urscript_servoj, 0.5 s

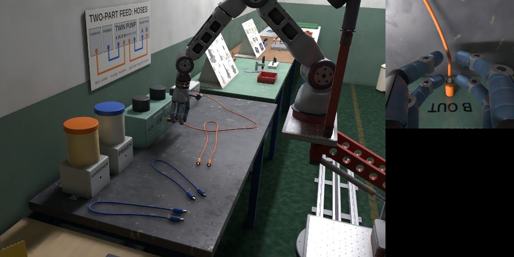R joints -21 40 104 -2 33 -68, 811 203 59, 7 1 -100, -1 100 1, 15, tips 19 -16 147, 18 15 146, -18 16 146, -18 -15 146. Torso joints 430. Base. Camera 280 1584 654, 29 -87 -39, -94 -33 4
servoj([-0.3673, 0.6973, 1.8087, -0.0321, 0.5685, -1.1895])
rq_move(225)
set_thumb([0.019, -0.016, 0.147])
set_index([0.018, 0.015, 0.146])
set_middle([-0.018, 0.016, 0.146])
set_ring([-0.018, -0.015, 0.146])
set_torso([0.430])
set_base([0.000, 0.000, 0.0000])

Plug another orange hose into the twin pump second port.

servoj([-0.3885, 0.6523, 1.8045, -0.0082, 0.6454, -1.2893])
rq_move(224)
set_index([0.018, 0.016, 0.146])
set_ring([-0.018, -0.016, 0.147])
